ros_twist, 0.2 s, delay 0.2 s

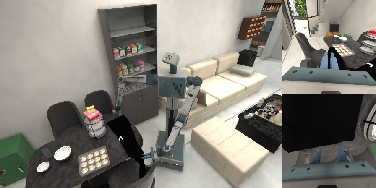R 134 -767 817, 6 -37 -93, 78 -56 28, 46. L 789 -150 1070, 34 -92 -21, -94 -35 0, 6. Camera 1448 114 2162, -79 -28 -55, -28 96 -8

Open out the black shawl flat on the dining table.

right_twist: {linear: {x: 0.027, y: -0.025, z: -0.003}, angular: {x: 0.15, y: -0.22, z: -0.65}}
right_gripper: {position: 0.046}
left_twist: {linear: {x: 0.000, y: 0.000, z: 0.000}, angular: {x: 0.00, y: 0.00, z: 0.00}}
left_gripper: {position: 0.007}
